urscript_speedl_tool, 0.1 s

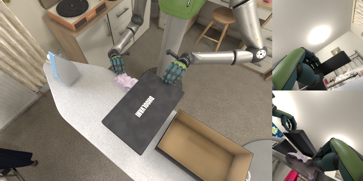R -96 686 482, 29 17 -94, 12 -98 -14, 0, tips 15 39 125, 22 51 126, 4 48 126, -13 47 121, -28 49 110. L 121 565 345, -58 29 -76, 15 96 25, 22, tips 15 -28 124, 21 -65 125, 4 -66 125, -12 -66 122, -27 -62 109. Camera 1588, -2 89 46, 100 2 0

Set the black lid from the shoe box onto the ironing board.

speedl(in_tool([0.000, 0.000, 0.000, 0.00, 0.00, 0.00]), a=5) # right
rq_move(255) # right
set_thumb([0.000, 0.000, 0.000]) # right
set_index([0.000, 0.000, 0.000]) # right
set_middle([0.000, 0.000, 0.000]) # right
set_ring([0.000, 0.000, 0.000]) # right
set_little([0.000, 0.000, 0.000]) # right
speedl(in_tool([-0.009, 0.204, 0.063, -0.04, -0.01, -0.01]), a=5) # left
rq_move(235) # left
set_thumb([0.000, 0.000, 0.000]) # left
set_index([0.000, 0.000, 0.000]) # left
set_middle([0.000, 0.000, 0.000]) # left
set_ring([0.000, 0.000, 0.000]) # left
set_little([0.000, 0.000, 0.000]) # left
